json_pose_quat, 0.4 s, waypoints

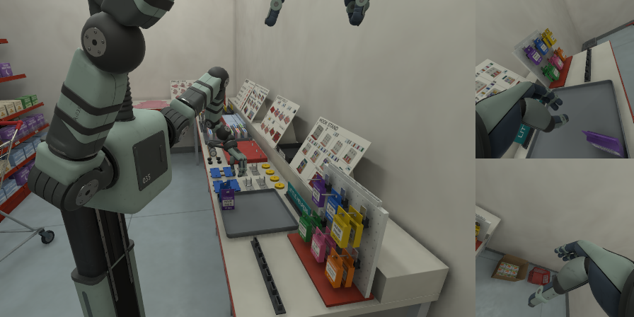R 525 -210 1554, 0 0 -100, 100 0 0, 81, tips 13 -10 103, 18 89 104, 3 89 105, -11 90 102. L 232 457 1001, 4 -28 -96, -93 35 -14, 17, tips 13 -24 104, 20 -54 105, 6 -54 105, -8 -33 56. Base. Camera 545 -596 1523, -26 89 -38, 96 28 0
{"right": {"position": [0.525, -0.210, 1.554], "rotation": [0.000, -0.707, -0.707, 0.001], "gripper": 0.081, "thumb": [0.013, -0.010, 0.103], "index": [0.018, 0.089, 0.104], "middle": [0.003, 0.089, 0.105], "ring": [-0.011, 0.090, 0.102]}, "left": {"position": [0.232, 0.457, 1.001], "rotation": [0.064, 0.555, -0.820, 0.127], "gripper": 0.017, "thumb": [0.013, -0.024, 0.104], "index": [0.020, -0.054, 0.105], "middle": [0.006, -0.054, 0.105], "ring": [-0.008, -0.033, 0.056]}, "base": [0.000, 0.000, 0.000]}

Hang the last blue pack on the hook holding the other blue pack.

{"right": {"position": [0.526, -0.210, 1.554]}, "left": {"position": [0.169, 0.525, 0.967], "rotation": [0.068, 0.469, -0.872, 0.120], "gripper": 0.018, "index": [0.020, -0.055, 0.105]}}
